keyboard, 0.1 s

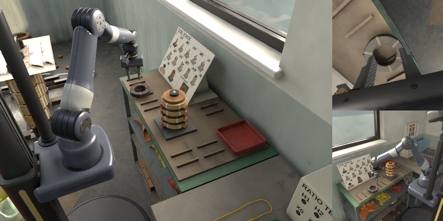R -199 730 1206, 0 100 -1, -100 0 -8, 42. Base. Camera 881, -3 62 78, 100 4 0

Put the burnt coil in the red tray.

> a8 f11 w10 q1
